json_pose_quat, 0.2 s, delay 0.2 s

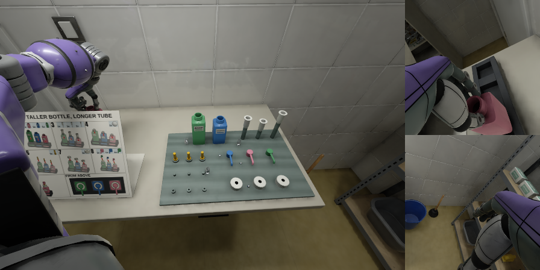R 438 -400 408, 0 0 -100, 100 0 0, 96, tips 15 -12 123, 21 106 124, 4 106 125, -13 107 122. L 283 739 165, 2 3 -100, 79 -62 0, 25, tips 15 -25 124, 24 -64 126, 6 -65 125, -10 -42 56. Base. Head 37 46. Camera 135 49 554, 56 42 -72, 60 -80 0
{"right": {"position": [0.438, -0.400, 0.408], "rotation": [0.000, 0.707, 0.707, 0.000], "gripper": 0.096, "thumb": [0.015, -0.012, 0.123], "index": [0.021, 0.106, 0.124], "middle": [0.004, 0.106, 0.125], "ring": [-0.013, 0.107, 0.122]}, "left": {"position": [0.283, 0.739, 0.165], "rotation": [0.008, -0.899, -0.438, -0.013], "gripper": 0.025, "thumb": [0.015, -0.025, 0.124], "index": [0.024, -0.064, 0.126], "middle": [0.006, -0.065, 0.125], "ring": [-0.010, -0.042, 0.056]}, "base": [0.000, 0.000, 0.000], "head": [0.648, 0.797]}

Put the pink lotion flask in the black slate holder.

{"right": {"position": [0.439, -0.400, 0.408]}, "left": {"position": [0.283, 0.737, 0.150], "rotation": [0.006, -0.899, -0.438, 0.000], "gripper": 0.010, "thumb": [0.018, -0.045, 0.119], "index": [0.022, -0.053, 0.122], "middle": [0.006, -0.057, 0.122]}}
